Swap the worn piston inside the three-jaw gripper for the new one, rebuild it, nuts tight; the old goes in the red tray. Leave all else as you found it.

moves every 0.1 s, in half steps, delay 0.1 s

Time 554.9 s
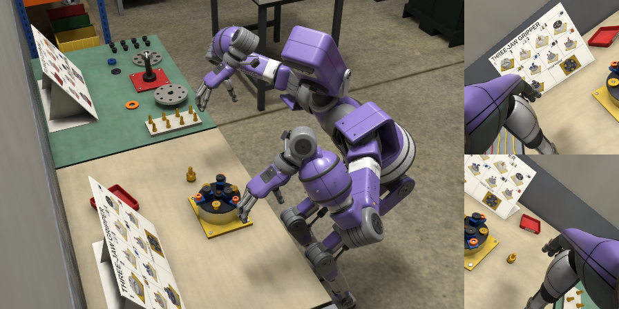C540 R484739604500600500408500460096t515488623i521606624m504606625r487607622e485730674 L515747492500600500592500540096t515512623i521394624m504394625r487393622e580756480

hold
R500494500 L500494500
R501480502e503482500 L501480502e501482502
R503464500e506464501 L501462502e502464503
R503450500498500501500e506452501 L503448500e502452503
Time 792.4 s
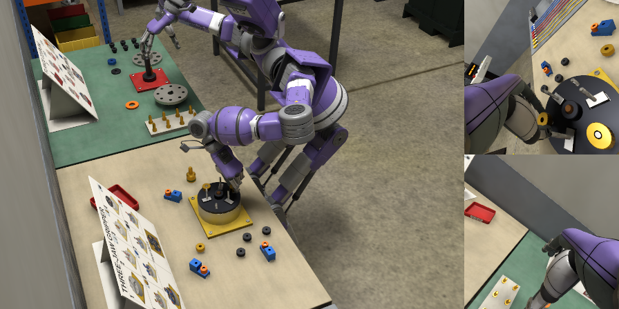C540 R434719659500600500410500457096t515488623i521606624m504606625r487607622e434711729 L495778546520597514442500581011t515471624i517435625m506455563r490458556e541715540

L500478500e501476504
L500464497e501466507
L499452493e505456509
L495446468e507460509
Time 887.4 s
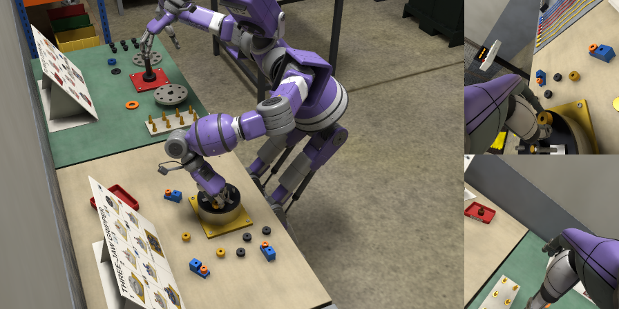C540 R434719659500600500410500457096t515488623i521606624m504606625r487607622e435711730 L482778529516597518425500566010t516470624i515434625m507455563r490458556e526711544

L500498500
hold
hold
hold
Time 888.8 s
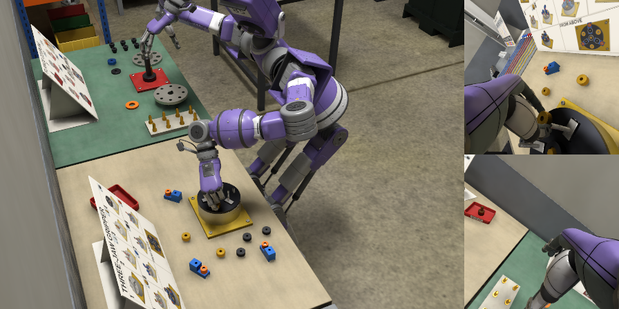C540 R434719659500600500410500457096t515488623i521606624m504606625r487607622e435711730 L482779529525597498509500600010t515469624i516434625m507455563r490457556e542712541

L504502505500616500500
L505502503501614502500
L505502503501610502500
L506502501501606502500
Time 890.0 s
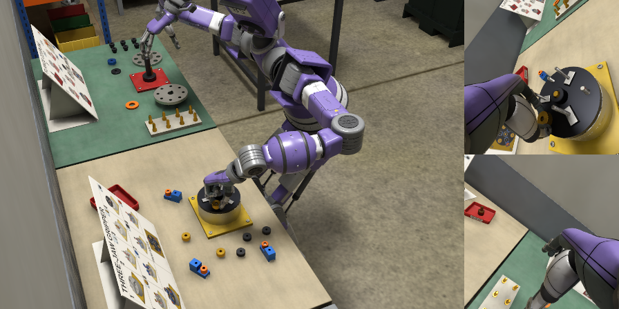C540 R434719659500600500410500457096t515488623i521606624m504606625r487607622e435711730 L483779528484597481577500437010t515469624i516434625m507455563r490457556e578727545

L502502496500612500500
Re500502500 L501502494499616498500e383470480
L499502496499618498500
L499502496499616498500
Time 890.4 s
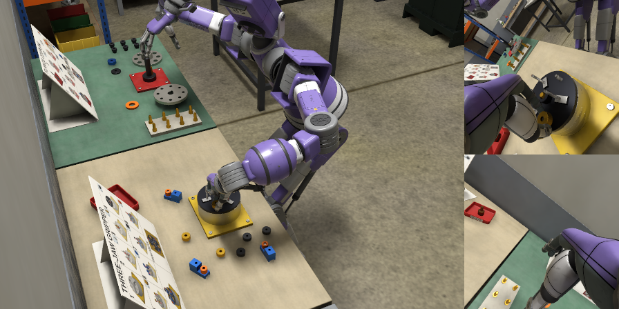C540 R434719659500600500410500457096t515488623i521606624m504606625r487607622e435711730 L483778528474597498509500400010t515469624i516434625m507455563r490457556e559722540

L498502497499616498500e377488508
L499502498498596497500
L499502498498554497500
L500502500498518497500
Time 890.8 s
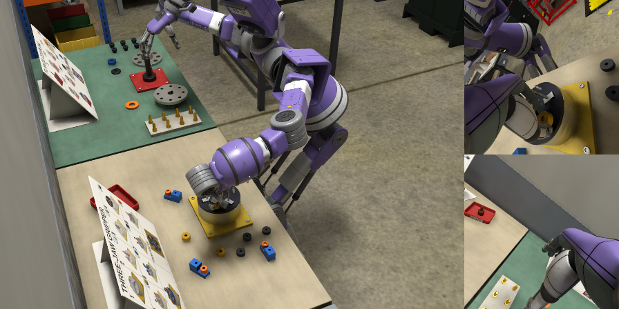C540 R434719659500600500410500457096t515488623i521606624m504606625r487607622e435711730 L482778528479596515441500419010t516470625i516434625m507455563r490457556e536720541

hold
hold
L503500500499496498500t502488497i501512497
L503498500499492498500t500499500i500501500
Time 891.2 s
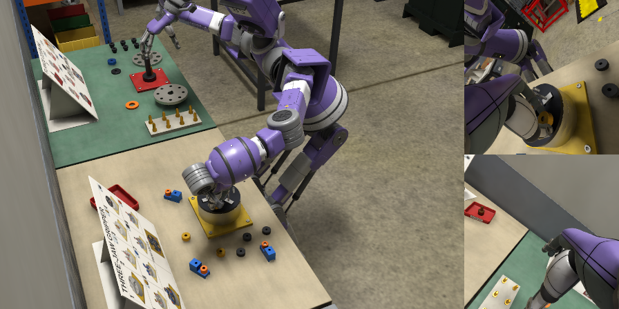C540 R434719659500600500410500457096t515488623i521606624m504606625r487607622e435711730 L482778528480597515439500421010t516470625i516434625m507455563r490457556e533720541

L503496500500482500500t500501500i500499500
L502494503500468500500t500501500i500498500
L502494503500436500500t500501500i500498500
Re500500500 L502496503500404500500t500501500i500497500e596502493
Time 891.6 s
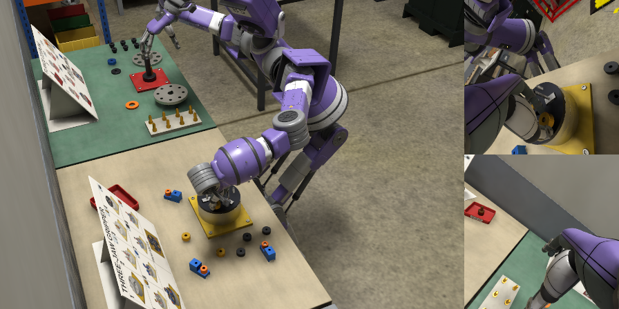C540 R434719659500600500410500457096t515488623i521606624m504606625r487607622e435711730 L482778528478597511454500411014t516473625i516432625m507455563r490457556e537720540

L504496505500386500500t501505499i500497500m500501504r500501503
L502498506501384502500t500505499i499498500m500502507r500501505
L499498506501386502500m500502507r500501505
L498500504501386502500t499501500m500500506r500501505
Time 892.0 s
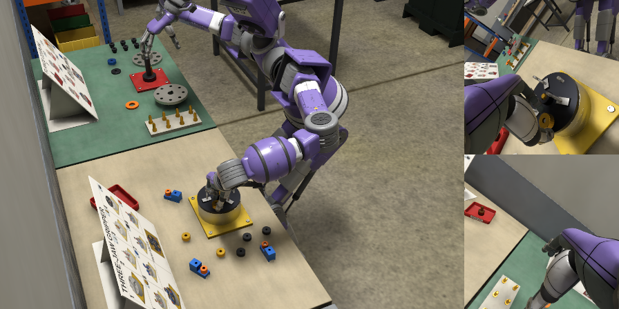C540 R434719659500600500410500457096t515488623i521606624m504606625r487607622e435711730 L483778529477597492530499405019t516477624i516429625m507457568r490458559e559722540

L498498504500392503500m500499505r500501505
L498500504500400503500r500501504
L495498504500406503500r500501503
L494498502500408503500e531516514
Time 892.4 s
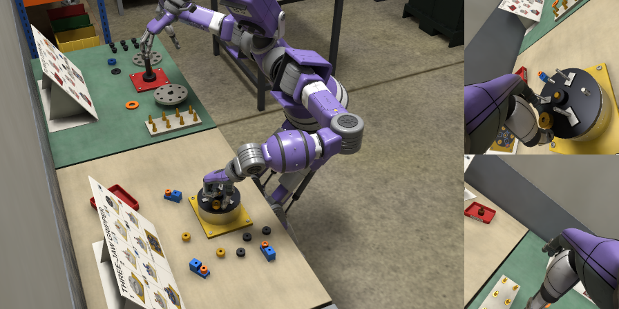C540 R434719659500600500410500457096t515488623i521606624m504606625r487607622e435711730 L483778529489597479587499450020t515478624i515429625m507457573r490459565e577727544

L494498502498410501500
L496498501500410500500
L493496501500408503500
L494498499498404501500m500500501
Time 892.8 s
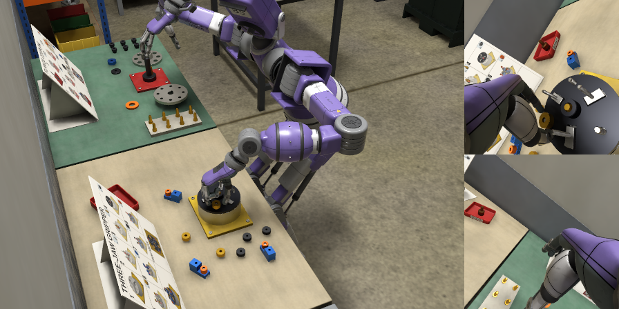C540 R434719659500600500410500457096t515488623i521606624m504606625r487607622e435711729 L483777529504597476599499512020t515478624i515429625m507456574r490460566e580729546

Re502500499 L495500497500394500500e425466475
L495500497500386500500
L496498495497384500500e386456481
L498502497499384498500
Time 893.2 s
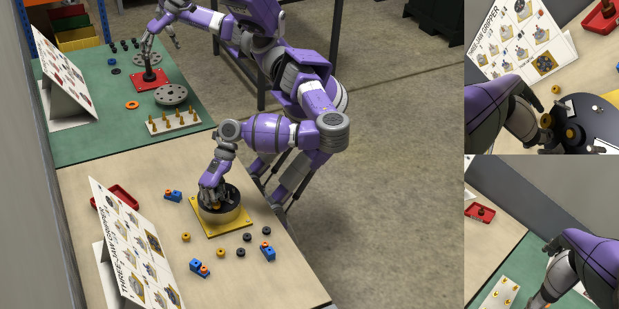C540 R434719659500600500410500457096t515488623i521606624m504606625r487607622e434711729 L482777529518597485564500577020t515477624i515429625m507457574r490460566e567723541

L498498494499382498500e378468497
L499500496500386497500
L502500496499384496500e399482511
L503504498502384496500e410484515
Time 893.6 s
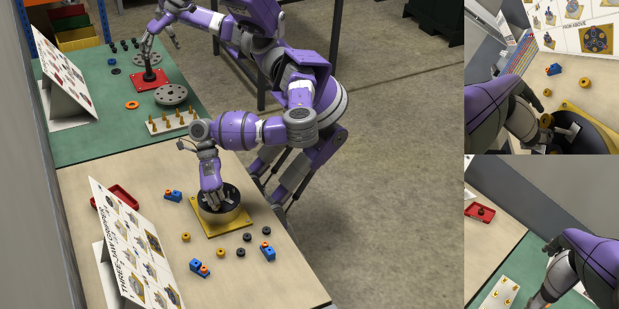C540 R434719659500600500410500457096t515488623i521606624m504606625r487607622e434711729 L482777528523597503487500599020t515477624i515429626m507457574r490460566e544717540

L502506496500384497500e421480519
L502506499500410497500
L500502500499454498500
L500502500500488500500
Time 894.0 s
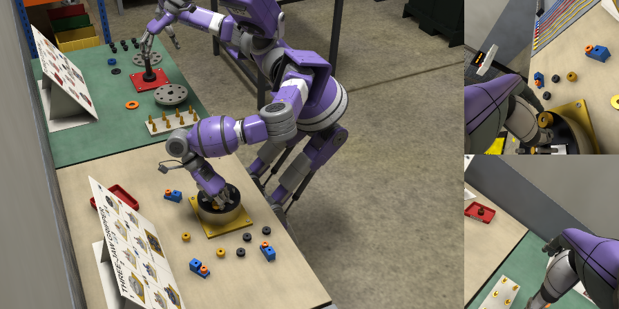C540 R434719659500600500410500457096t515488623i521606624m504606625r487607622e434712729 L482778528517597518426500567020t515477624i515429625m507457574r490460566e528714543

L500500500
hold
L500500500t500495500i500505500
L500502500500504500500
L500502500500506500500t500495500i500506500
